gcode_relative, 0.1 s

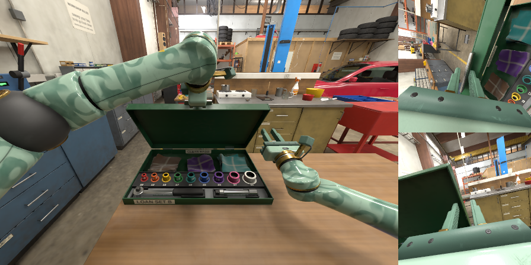R 674 -268 209, 97 2 25, 3 -100 0, 28. L 683 4 331, 83 0 -56, -56 0 -83, 21. Base. Head 0 26. Camera 213 0 432, 90 0 -44, 0 -100 0

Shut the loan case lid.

T1 G91 G1 X-8.5 Y-15.1 Z-1.3 A-0.6 B3.6 C1.5 S27.9
T2 G91 G1 X0.0 Y0.0 Z0.0 A0.0 B0.0 C0.0 S20.3
